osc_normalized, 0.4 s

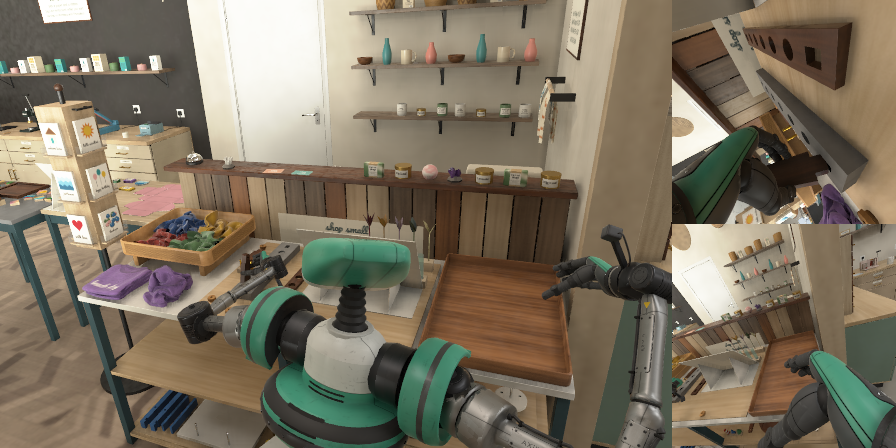R 360 -342 399, 1 82 -58, 100 -1 0, 96, tips 15 -12 123, 21 106 124, 4 106 125, -13 107 122, -28 104 102. L 447 685 100, -28 90 -33, -96 -25 13, 33, tips 11 -22 124, 23 -69 125, 6 -71 125, -10 -43 56, -22 -42 50. Base. Camera -586 -459 924, 75 53 -40, 56 -83 -5

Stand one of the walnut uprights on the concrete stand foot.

[0.000, 0.000, 0.000, 0.000, 0.000, 0.000, -1.00, 0.000, 0.000, 0.000, 0.000, 0.000, 0.000, 0.000, 0.000, 0.000, 0.000, 0.000, 0.000, 0.000, 0.000, 0.000, -0.054, -0.016, -0.012, 0.048, -0.227, 0.001, 0.61, 0.010, 0.000, -0.001, 0.000, 0.000, 0.000, 0.000, 0.000, 0.000, 0.000, 0.000, 0.000, 0.000, 0.000, 0.000, 0.000, 0.000, 0.000]
